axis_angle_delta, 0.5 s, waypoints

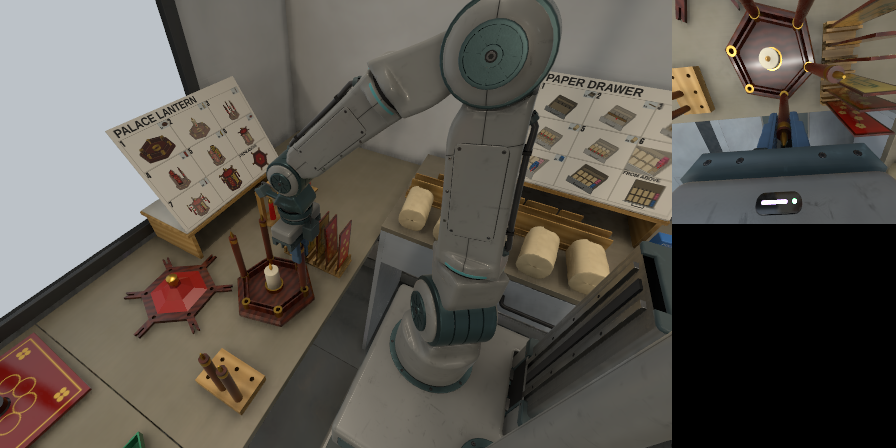R 390 -26 984, 0 0 -100, 0 -100 0, 17. Base. Camera 101 339 1525, 34 -63 -70, -87 -49 1

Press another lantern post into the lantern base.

position: 0.0 0.0 -1.8; gripper: 0.0
base: 0.0 0.0 0.0
